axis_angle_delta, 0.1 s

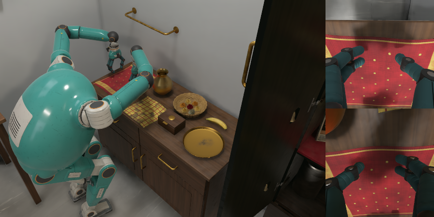R 535 159 52, 0 0 -100, -99 -14 0, 55, tips 0 -37 145, 12 35 146, -12 35 146. L 497 388 52, 0 0 -100, 99 14 0, 56, tips 0 37 146, 12 -36 147, -12 -36 147. Base. Camera -191 -1200 1213, 41 62 -67, 83 -56 -1

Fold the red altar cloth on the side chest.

right position: 0.0 0.0 -1.9; rotation: -0.01 -1.00 0.04 0.1; gripper: 5.6; thumb: 0.0 0.0 0.0; index: 0.0 0.0 0.0; middle: 0.0 0.0 0.0
left position: 0.1 -0.1 -1.9; rotation: -0.02 -0.99 0.12 0.1; gripper: 5.6; thumb: 0.0 0.0 0.0; index: 0.0 0.0 0.0; middle: 0.0 0.0 0.0
